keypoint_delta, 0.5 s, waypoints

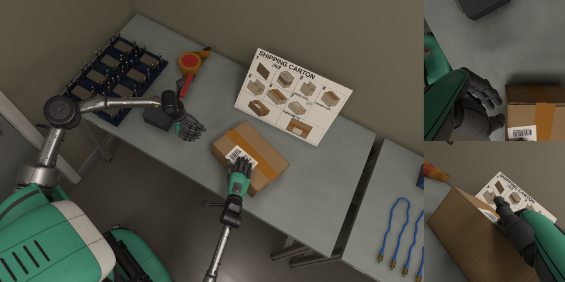R 194 1230 425, 17 77 61, 17 -63 75, 0, tips 55 104 75, 18 111 122, 2 113 124, -14 109 121, -32 104 103. L 44 1116 559, 84 52 -16, 51 -85 -12, 13, tips 15 -33 124, 21 -61 125, 4 -61 125, -13 -61 122, -28 -63 109. Base. Camera 2122, 7 91 42, 100 -8 0

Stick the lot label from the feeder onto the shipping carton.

R516511491496508489499504496t501500500i509490504m504487503r504500501l499501499 L502501501498504500502496499t500501500i500500500m500500500l500501500 B500500500
